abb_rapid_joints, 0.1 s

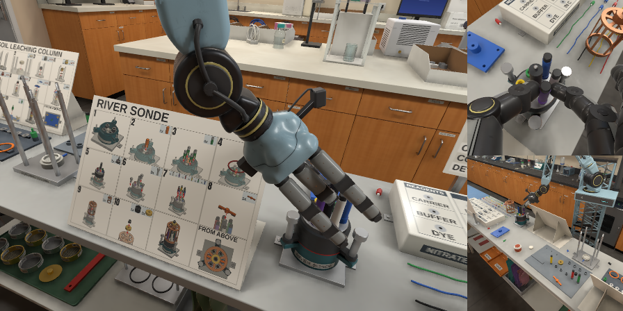R joints 43 35 -9 135 23 -35 88, 400 -542 198, 21 -71 -68, -95 -31 3, 11, tips 0 -18 175, 30 94 176, 0 16 178, -30 95 176. Torso joints 605. Base. Camera 3 -413 480, 86 6 -51, 11 -99 6
MoveAbsJ [42.6,35.0,-9.2,134.6,23.4,-35.4,88.4], vmax, fine, tool0;
g_MoveTo 10.8;
Set_thumb [0.0,-18.3,175.4];
Set_index [30.3,94.2,176.3];
Set_middle [0.0,15.8,177.6];
Set_ring [-30.3,94.6,176.5];
Set_torso [604.9];
Set_base [0.0,0.0,0.0];

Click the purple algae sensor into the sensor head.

MoveAbsJ [42.7,35.3,-9.1,134.6,23.4,-35.6,88.5], vmax, fine, tool0;
g_MoveTo 0.0;
Set_thumb [0.0,-12.5,173.1];
Set_index [30.3,93.9,176.5];
Set_middle [0.0,6.3,174.1];
Set_ring [-30.3,94.5,176.6];
